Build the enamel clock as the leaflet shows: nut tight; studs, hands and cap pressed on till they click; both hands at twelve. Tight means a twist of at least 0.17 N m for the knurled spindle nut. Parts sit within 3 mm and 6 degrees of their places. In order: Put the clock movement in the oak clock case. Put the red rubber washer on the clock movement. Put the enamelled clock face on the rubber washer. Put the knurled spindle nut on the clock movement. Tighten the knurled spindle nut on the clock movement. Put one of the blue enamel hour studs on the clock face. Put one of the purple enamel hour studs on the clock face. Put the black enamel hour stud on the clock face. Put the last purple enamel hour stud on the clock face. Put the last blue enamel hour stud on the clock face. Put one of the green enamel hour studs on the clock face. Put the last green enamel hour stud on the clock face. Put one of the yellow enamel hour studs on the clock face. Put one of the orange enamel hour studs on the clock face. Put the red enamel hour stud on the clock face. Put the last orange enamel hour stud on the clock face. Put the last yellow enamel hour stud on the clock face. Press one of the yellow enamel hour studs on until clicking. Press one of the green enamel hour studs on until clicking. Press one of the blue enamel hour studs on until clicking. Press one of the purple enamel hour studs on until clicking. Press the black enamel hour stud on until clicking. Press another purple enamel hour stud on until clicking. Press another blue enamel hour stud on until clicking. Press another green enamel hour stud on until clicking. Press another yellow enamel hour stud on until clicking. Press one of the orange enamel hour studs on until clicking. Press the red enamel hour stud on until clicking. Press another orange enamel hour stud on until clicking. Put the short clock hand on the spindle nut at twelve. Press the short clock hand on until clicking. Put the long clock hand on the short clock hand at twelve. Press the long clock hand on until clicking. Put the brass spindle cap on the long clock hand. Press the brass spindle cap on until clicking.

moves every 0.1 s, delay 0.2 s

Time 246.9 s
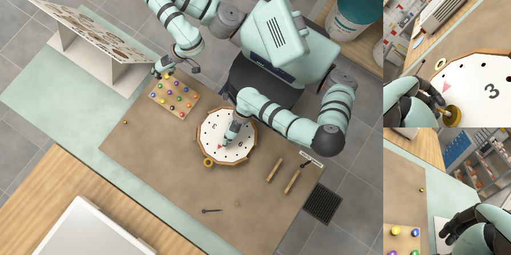C576 R481787366500600500403500475024t512521605i518557605m503558606e468749438 L540811316499600501519499598024t513486590i513435591m505463562e595731298

L501499501499448499500
L501499501500447500500
L501499502500448500500
L502499502500449500500
L502499501500449500500
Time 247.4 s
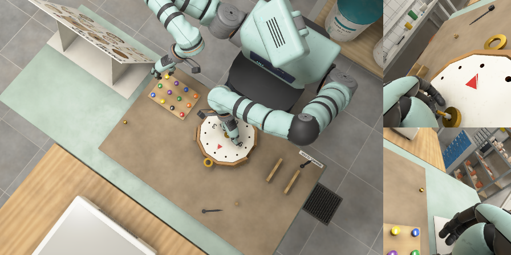C576 R481787366500600500403500475024t512521605i518557605m503558606e468749437 L540811317500600501428500569024t513486590i513435591m505463562e582737304

L501499500500449500500e497527484
L501499500500448500500
L501499500500448500500
R502498500 L501499500500449500500
L501500500500449500500
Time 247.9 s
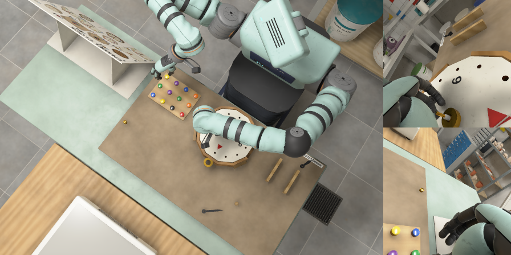C576 R481787366500600500403500475024t512521605i518557605m503558606e468750437 L539811317500600500401500487024t513486590i513435591m505463562e582747297

L501500500500448500500
L501500499500448501500
L502500500500448501500
L502499500501450501500
L501498500501467501500m500500501
